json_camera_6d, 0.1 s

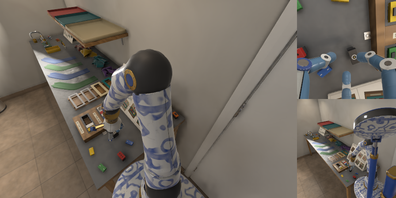R -199 186 735, -17 63 76, 2 -77 64, 43, tips 0 -31 147, 26 15 146, -23 14 146. Base. Head -39 45. Camera 743, 0 -71 -70
{"arm": {"position": [-0.199, 0.186, 0.735], "rotation": [-0.985, -0.122, -0.123, 0.016, -0.769, 0.639], "gripper": 0.043, "thumb": [0.000, -0.031, 0.147], "index": [0.026, 0.015, 0.146], "middle": [-0.023, 0.014, 0.146]}, "base": [0.000, 0.000, 0.000], "head": [-0.677, 0.782]}

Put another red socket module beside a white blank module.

{"arm": {"position": [-0.146, 0.178, 0.738], "rotation": [-0.974, -0.150, -0.168, 0.012, -0.780, 0.626], "gripper": 0.042, "thumb": [0.000, -0.030, 0.147], "index": [0.026, 0.016, 0.147], "middle": [-0.023, 0.014, 0.146]}, "base": [0.000, 0.000, 0.000], "head": [-0.677, 0.782]}
